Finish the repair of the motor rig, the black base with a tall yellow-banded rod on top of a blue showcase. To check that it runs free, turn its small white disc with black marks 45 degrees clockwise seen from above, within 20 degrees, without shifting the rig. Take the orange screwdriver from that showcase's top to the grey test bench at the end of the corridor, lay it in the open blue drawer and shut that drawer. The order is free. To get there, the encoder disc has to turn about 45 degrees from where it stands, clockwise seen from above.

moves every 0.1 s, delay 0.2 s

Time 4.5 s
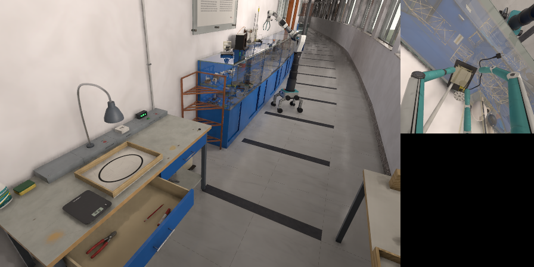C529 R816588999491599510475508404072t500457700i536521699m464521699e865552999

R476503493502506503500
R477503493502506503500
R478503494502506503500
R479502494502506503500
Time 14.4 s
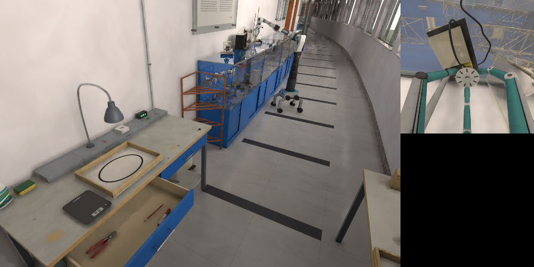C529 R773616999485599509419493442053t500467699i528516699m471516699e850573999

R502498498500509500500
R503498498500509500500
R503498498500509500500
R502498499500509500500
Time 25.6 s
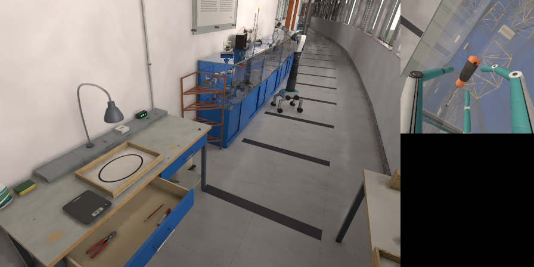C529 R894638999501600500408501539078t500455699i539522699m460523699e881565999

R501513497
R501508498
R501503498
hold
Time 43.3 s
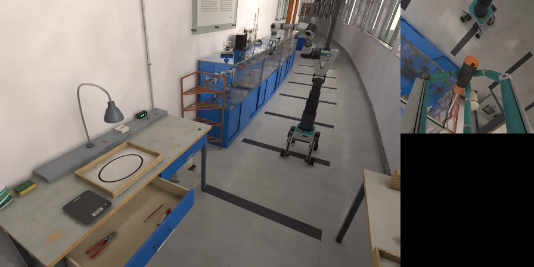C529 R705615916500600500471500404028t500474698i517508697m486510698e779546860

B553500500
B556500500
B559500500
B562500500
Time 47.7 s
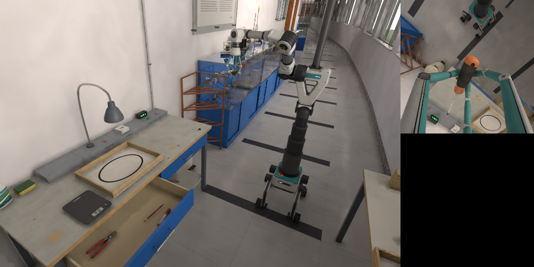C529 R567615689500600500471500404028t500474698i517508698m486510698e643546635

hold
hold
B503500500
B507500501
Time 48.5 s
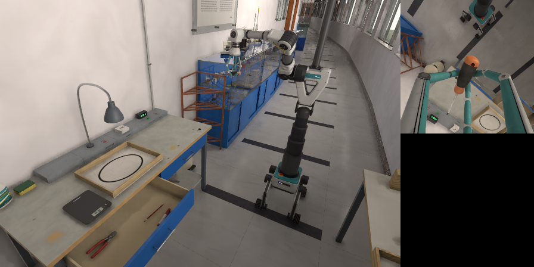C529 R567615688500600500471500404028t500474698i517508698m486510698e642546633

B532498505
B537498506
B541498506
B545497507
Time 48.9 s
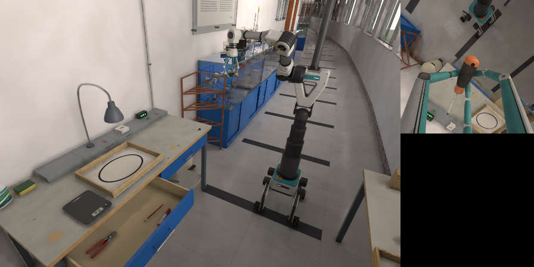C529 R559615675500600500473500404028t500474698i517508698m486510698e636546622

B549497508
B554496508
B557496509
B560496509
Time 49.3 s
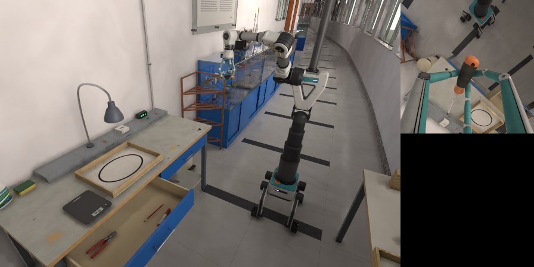C529 R550615659500600500474500403028t500474698i517508698m486510698e626546605

B563497510
B566496510
B568496511
B570496511
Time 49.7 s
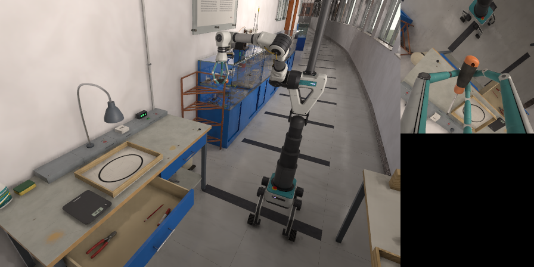C529 R536615634500600500477500403028t500474698i517508698m486510698e614546581

B572496511
B573495511
B574495512
B575496512
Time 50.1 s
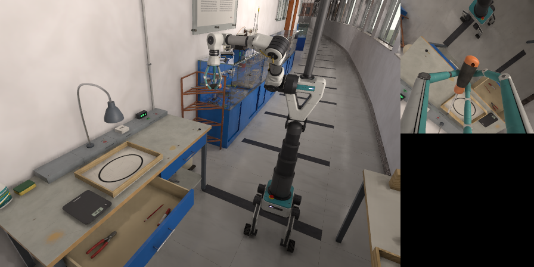C529 R519615599500600500481500402028t500474698i517508698m486510698e600546552

B576496512
B576495512
B575495512
B574496511
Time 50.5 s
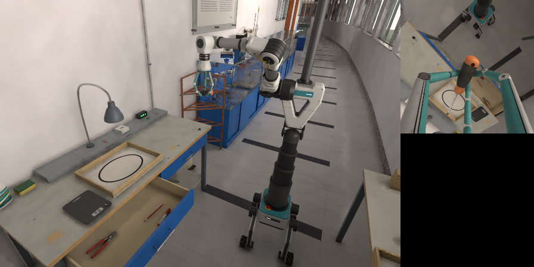C529 R506615570500600500484500401028t500474698i517508698m486510698e586546521

B573496511
B572496511
B570496511
B568496511
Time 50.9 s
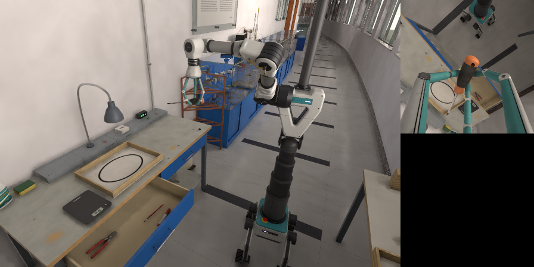C529 R490615531500600500488500401028t500474698i517508698m486510698e574546490

B566496511
B563496510
B560496509
B557496509
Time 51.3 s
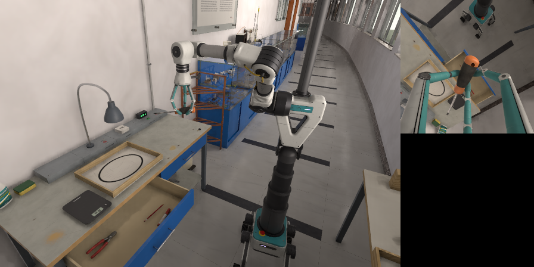C529 R478615499500600500491500400028t500474698i517508698m486510698e564546461

B553497508
B549497508
B546497507
B541497506
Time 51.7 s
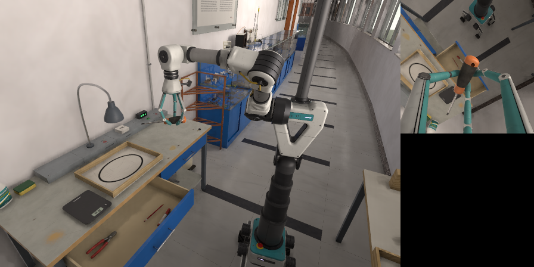C529 R469615472500600500493500400028t500474698i517508698m486510698e555546436

B536498506
B532498505
B528498504
B523498504
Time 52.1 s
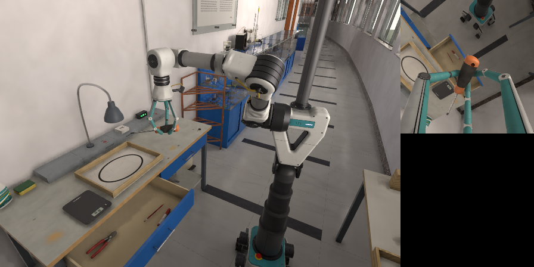C529 R463615452500600500495500400028t500474698i517508698m486510698e550546418

B517499503
B512499502
B507500501
hold
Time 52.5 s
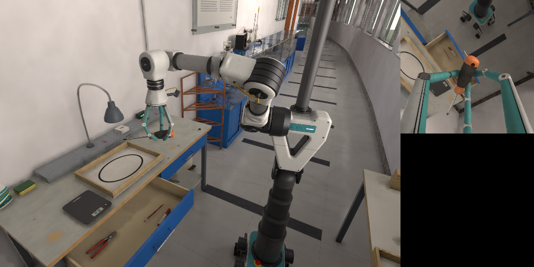C529 R460615441500600500497500400028t500474698i517508698m486510698e547546408

hold
hold
R502500501
R501503500e492511495
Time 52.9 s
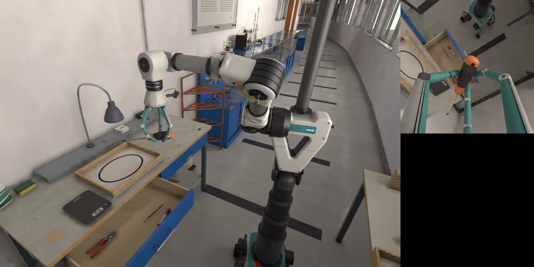C529 R459615439500600500497500400028t500474698i517508698m486510698e546546406

R501507501e490520491
R501511501e489528489
R502515500e490531490
R502520501e490535491
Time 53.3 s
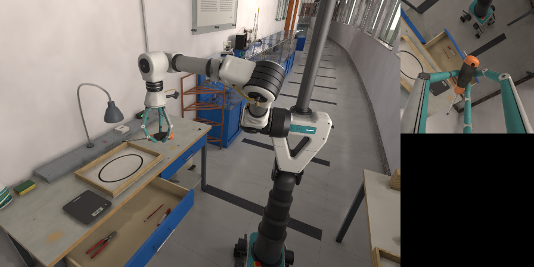C529 R459617439500600500497500400028t500474698i517508698m486510698e546548405

R502524501e490538491
R502528501e489541490
R501531500e489542489
R502531500e490541489
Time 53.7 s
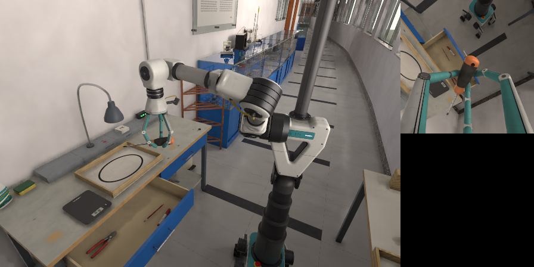C529 R459624439500600500497500400028t500474698i517508698m486510698e544560401

R502528500e490538491
R502525501e491535493
R502525501e491534493
R502523501e491533494
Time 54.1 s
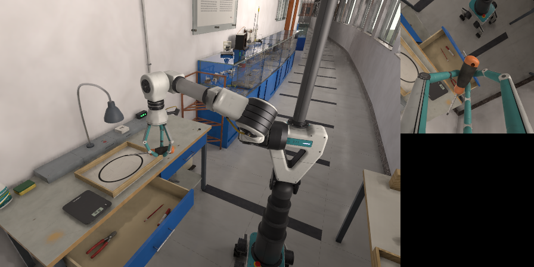C529 R459634439500600500497500400028t500474698i517508698m486510698e542573398

R502524500501500500500e491534493
R501526500e490535493
R501527500e490536492
R501526501e489535492
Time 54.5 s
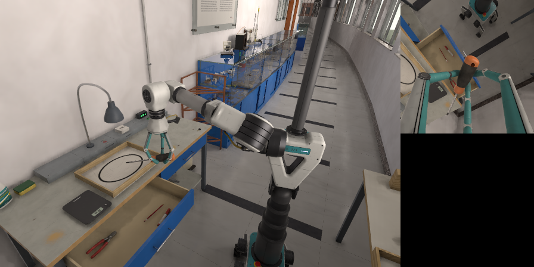C529 R459643439500600500497500400028t500474698i517508698m486510698e540584395

R502524501e489533492
R502522501e490530493
R502522500e490530493
R501523500e490531493
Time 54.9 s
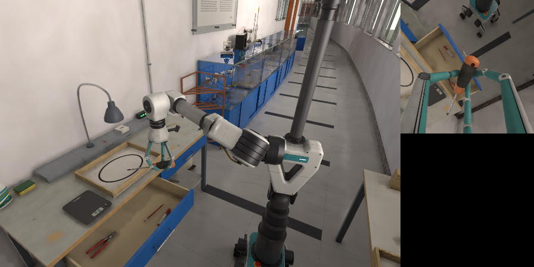C529 R459652439500600501497501400028t500474698i517508698m486510698e538596392

R501525500e489534491
R501527500e488536490
R502526501e487535490
R502525501e488533490
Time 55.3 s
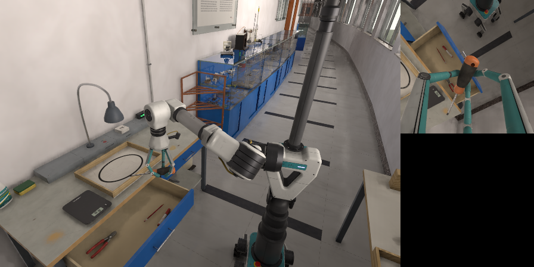C529 R459661438500600501497501400028t500474698i517508698m486510698e536606389

R502522501e488530491
R501520501e489528492
R501522500e488530491
R501523500e488531490
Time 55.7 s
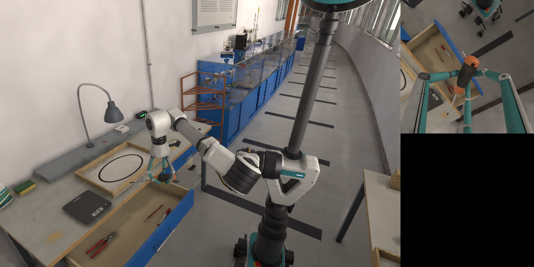C529 R459669438500600501497501400028t500474698i517508698m486510698e533617386

R502521500e488530491
R502521501e486530491
R502523501e486532490
R501526500501500500500e484536488
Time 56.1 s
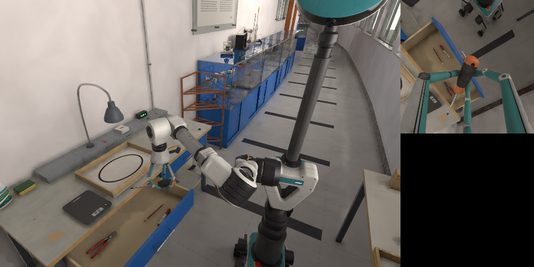C529 R459677438500600501497501400028t500474698i517508698m486510698e530626383

R501527501e484537488
R502527501e483537488
R502527502e482537488
R502527501e481538488
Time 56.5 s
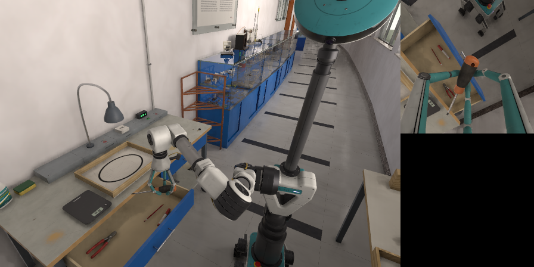C529 R459687438500600502497502400028t500474698i517508698m486510698e526638379

R502527501e480538488
R502525502e479538488
R502523502499500500500e479536489
R502518502e480532491
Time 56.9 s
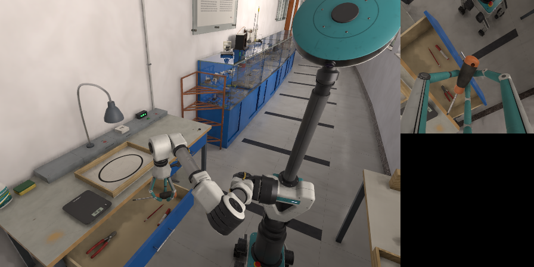C529 R459696438500600502497502400028t500474698i517508698m486510698e521650375

R502514502e482526494
R502509503e486521495
Re488517497
hold
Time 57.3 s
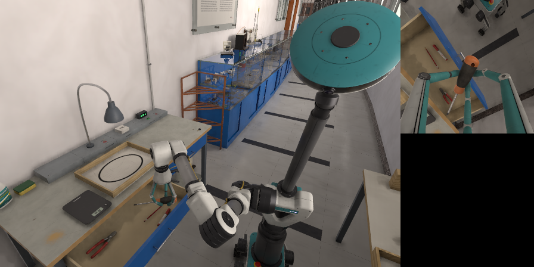C529 R459704439500600501497501400028t500474698i517508698m486510698e515660372

hold
R501500501
hold
hold
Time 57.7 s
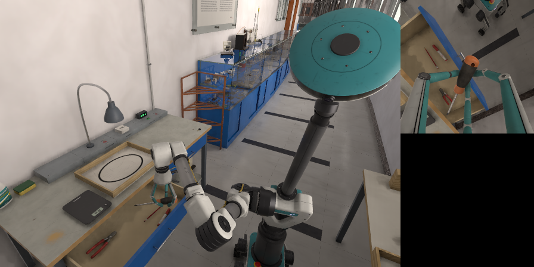C529 R459705439500600501497501400028t500474698i517508698m486510698e513663371

hold
R497501501499497501500e499499501
R492504502499494501500e500493504
R487506504500492500500e502485507
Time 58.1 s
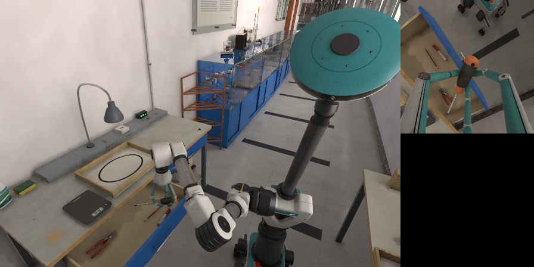C529 R459705439500600501497501400028t500474698i517508698m486510698e512663371

R484508505500490500500e503479510
R482509504500489500500e504478511
R480510504500487501500e500481512
R478510505500486501500
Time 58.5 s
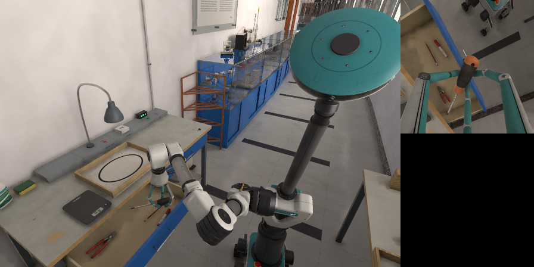C529 R455708440500600500505500400028t500474698i517508698m486510698e513658373

R476513504500485501500
R474513504500485501500
R474513506500484501500
R474513506500484501500
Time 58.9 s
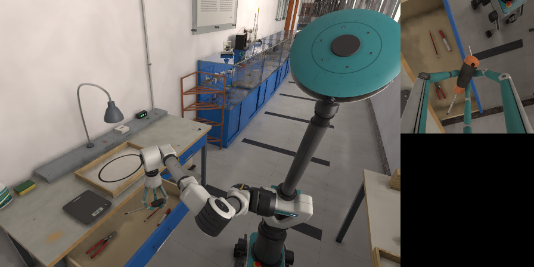C529 R446712441501600500523500403028t500474698i517508698m486510698e512652377

R473514505500483501500
R472515505500483501500
R472514505500483501500
R471514505500483501500
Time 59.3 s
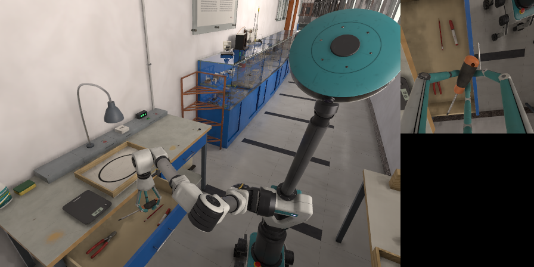C529 R437717443500600500541500409028t500474698i517508698m486510698e506652382

R471514505500483501500e477509512
R472514506500483501500e474510514
R474514506500483501500
R475513506499484501500
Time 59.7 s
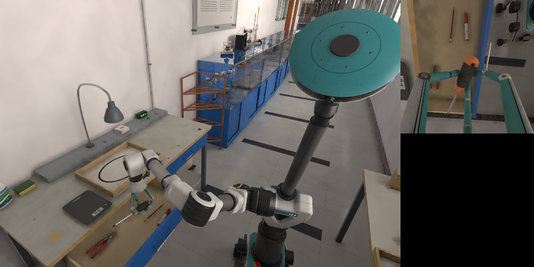C529 R428722444500600500557500418028t500474698i517508698m486510698e500652386

R476512505499485501500
R476512505500486501500
R478511504500486500500
R480510504500487500500
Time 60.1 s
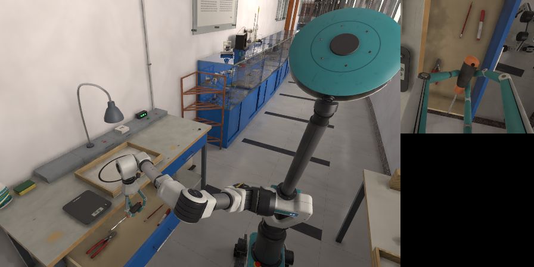C529 R418728446500600499573499432028t500474698i517508698m486510698e493654391

R482509504500488501500
R484507503500490501500
R486506502500491501500
R491503502499494501500
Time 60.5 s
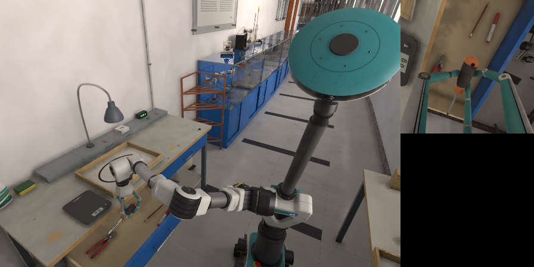C529 R410732448501600500582500443028t500474698i517508698m486510698e488655396

hold
hold
hold
hold
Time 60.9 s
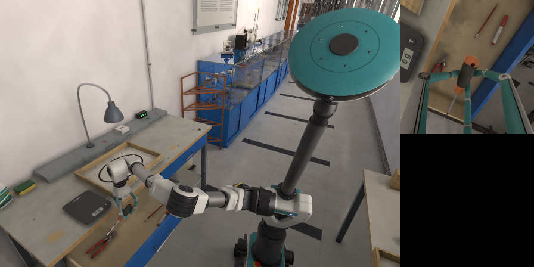C529 R407734448500600499586500449028t500474698i517508698m486510698e485656398

hold
hold
R501498500
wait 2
R501507500
R502517500
R502529500
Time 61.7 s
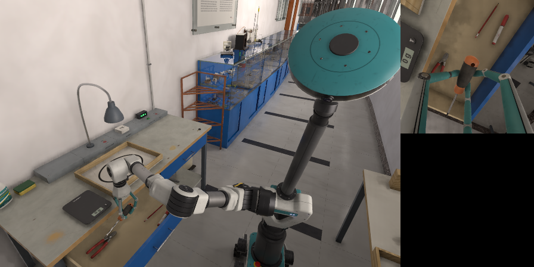C529 R407734448500600499586500449028t500474698i517508698m486510698e485656398

R502536500
R502543500500500500500
R503547500
R503549501
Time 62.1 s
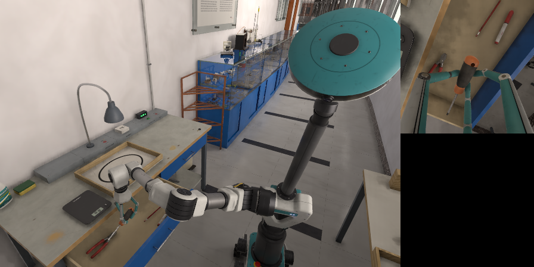C529 R407744448500600499586500449028t500474698i517508698m486510698e484659397

R503549501
R502547502
R502544501
R502539501e490517503
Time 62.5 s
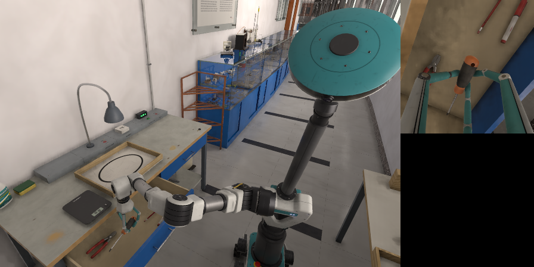C529 R407761448500600499586499449028t500474698i517508698m486510698e481665396

R501533501e491514504
R501527501i497488497
R501522501
R501517501
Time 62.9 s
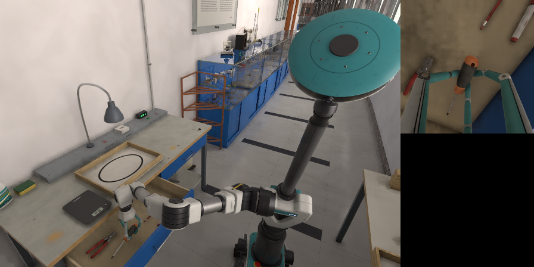C529 R407775448500600499586499449028t500474698i517508698m486510698e479670396

R502512501
R502508500
R502505500
R501503500
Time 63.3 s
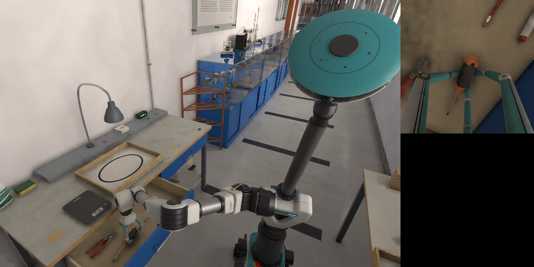C529 R407781448500600499586499449028t500474698i517508698m486510698e477673397

R501502500
hold
hold
hold
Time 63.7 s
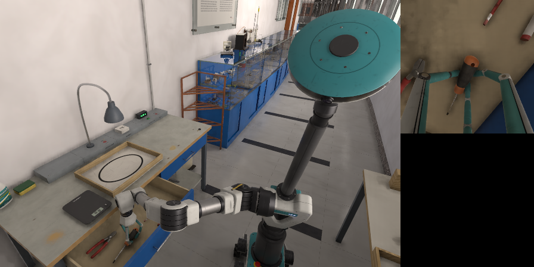C529 R407783448500600499586500449028t500474698i517508698m486510698e477674397

Rt500518495i497492498m508490496
Rt500506499i499497500m502495499
Rt500499500i501500500m499500500
Rt500498500i501500500m498499500
Rt500499500i502500500m498500500
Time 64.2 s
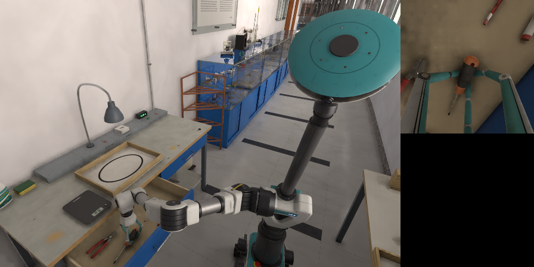C529 R408783448500600499586500449029t500474699i517509698m487511698e477674397

Rt500499500i503501500m497500500
Rt500495500i507504500m492503500
Rt500487500i513508501m482508501
Rt500482500i516510501m478510501
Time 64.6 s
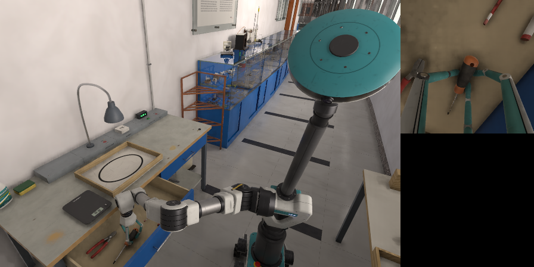C529 R408783448500600499586500449034t500471699i519509698m484512698e477674397

Ri514509501m484508501
Rt500496500m493504500
Rt500502500
R501499501
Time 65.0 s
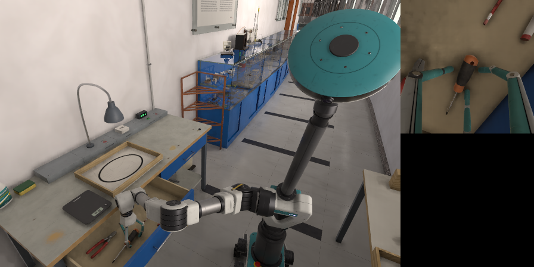C529 R408783448500600499586500449076t500453699i536520699m462522699e477674397

Ri501501500
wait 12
R501497500
R501492500
R502485500
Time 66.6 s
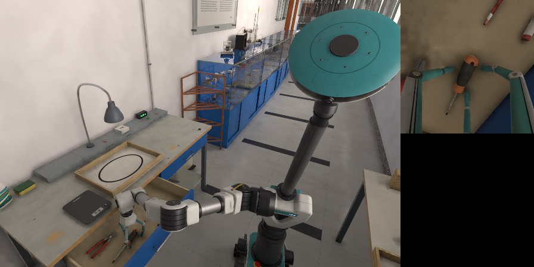C529 R407783448500600499586500449079t500454699i540523699m460523699e477674397

R502476501
R501468501
R500462501
R500456501
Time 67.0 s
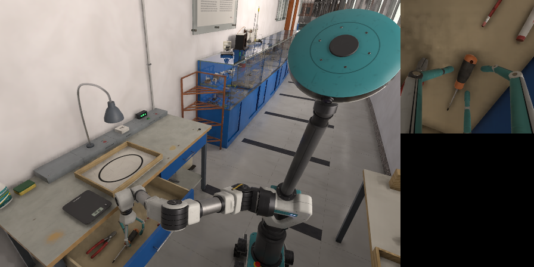C529 R408779448500600499586500449079t500454699i540523699m460523699e478673396

R503451499
R506448498
R509450497
R512454496
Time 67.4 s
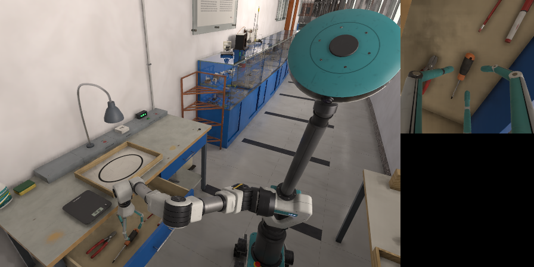C529 R408763448500600499586500449079t500454699i540523699m460523699e480667396

R517461493
R523468489
R529475487
R532481486
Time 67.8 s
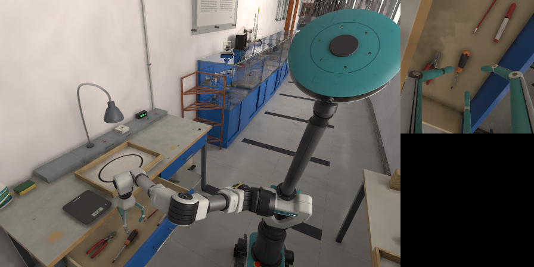C529 R412749446500600499586500449079t500454699i540523699m460523699e486661393

R531486488
R527491490e518495487
R519495494e511496493
hold
